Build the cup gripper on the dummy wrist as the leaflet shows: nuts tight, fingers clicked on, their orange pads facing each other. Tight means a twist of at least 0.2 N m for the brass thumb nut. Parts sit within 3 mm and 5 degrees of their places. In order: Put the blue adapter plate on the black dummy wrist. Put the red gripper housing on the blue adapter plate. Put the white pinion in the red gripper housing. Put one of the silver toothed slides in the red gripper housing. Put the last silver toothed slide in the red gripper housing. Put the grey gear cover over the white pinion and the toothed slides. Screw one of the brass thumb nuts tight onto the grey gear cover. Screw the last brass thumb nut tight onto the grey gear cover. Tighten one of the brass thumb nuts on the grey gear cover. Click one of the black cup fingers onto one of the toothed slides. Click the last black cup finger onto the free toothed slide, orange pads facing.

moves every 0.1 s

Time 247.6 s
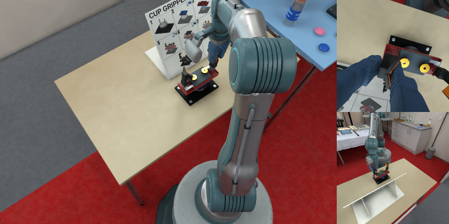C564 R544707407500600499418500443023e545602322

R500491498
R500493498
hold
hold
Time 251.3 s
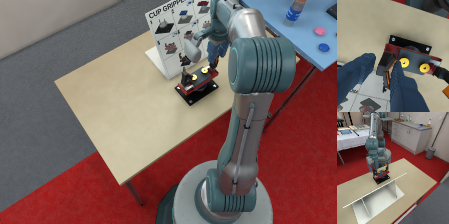C564 R544708407501600499418500443034e545602322

R498484499
R499478500
R499472501500500500537
R499468499
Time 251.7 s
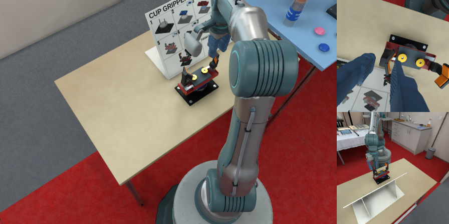C564 R543699408500600499418500443040e545601319

R499465496
R500463490
R500463483
R500468473
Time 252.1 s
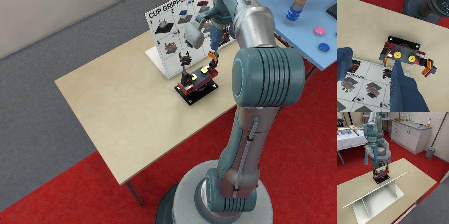C564 R543685403500600499418500443071e545599313

R500474467
R500480467
R500484473
R500489481
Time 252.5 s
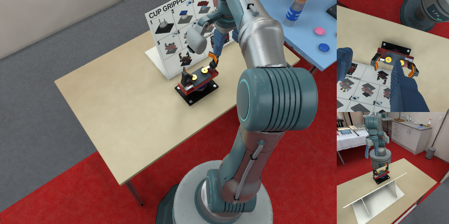C564 R544677392501600500418500443071e545595300

R500493488
R500496494
hold
hold
